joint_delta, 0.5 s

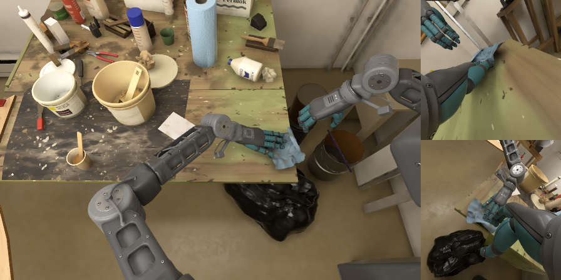R joints 69 49 -68 106 93 -76 -33, 487 -144 916, -1 -17 -99, 8 98 -17, 65, tips 15 7 124, 20 87 125, 4 87 125, -13 88 122. L joints 62 38 -83 89 107 -47 -66, 506 39 772, 9 -17 -98, 14 98 -16, 30, tips 56 -104 74, 26 -143 98, 3 -154 102, -18 -147 96. Torso joints 359. Base. Camera 145 215 1587, 46 -3 -89, -13 -99 -4

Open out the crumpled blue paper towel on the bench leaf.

R500500500502500500503499t500500500i500500500m500501500r500500500 L507499479517463514548484i502505504m502509509r500500500 B500500500
